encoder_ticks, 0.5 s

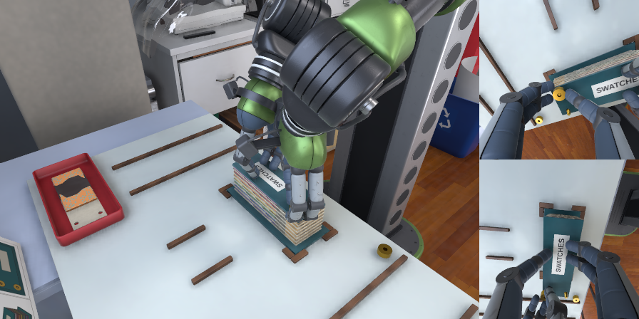R joints -46 14 59 -33 -44 -126, 462 117 98, 0 0 -100, -98 -18 0, 20, tips 0 -19 146, 12 18 147, -12 17 146. L joints 7 11 64 30 -98 53, 482 220 96, 3 3 -100, -47 -88 -4, 16, tips 0 17 146, 12 -16 146, -12 -16 147. Torso joints 815. Base. Camera 749 465 446, -46 -66 -60, -81 59 -3
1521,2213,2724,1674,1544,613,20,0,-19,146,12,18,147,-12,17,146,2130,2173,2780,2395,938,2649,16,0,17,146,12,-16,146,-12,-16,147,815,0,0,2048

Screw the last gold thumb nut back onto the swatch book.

1521,2215,2720,1673,1544,613,20,0,-19,146,12,18,146,-12,17,147,2131,2176,2774,2394,940,2647,0,0,-3,137,12,-1,141,-12,0,140,815,0,0,2048
